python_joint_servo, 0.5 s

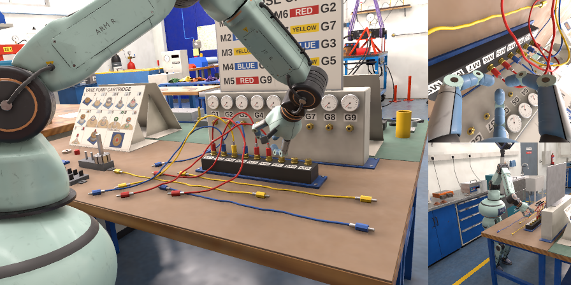R joints 36 46 87 64 62 -132, 553 -185 918, 44 60 -67, 41 53 75, 21, tips 0 -19 133, 16 10 132, -16 9 132. Torso joints 280. Base. Camera -315 -592 1179, 80 55 -25, 55 -83 -9
arm.servo_j([0.623, 0.810, 1.514, 1.120, 1.083, -2.299])
arm.gripper.move(0.021)
arm.move_thumb(0.000, -0.019, 0.133)
arm.move_index(0.016, 0.010, 0.132)
arm.move_middle(-0.016, 0.009, 0.132)
torso.move(0.280)
base.move(0.000, 0.000, 0.000)

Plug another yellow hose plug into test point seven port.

arm.servo_j([0.554, 0.645, 1.627, 0.777, 0.892, -2.207])
arm.move_middle(-0.015, 0.009, 0.132)
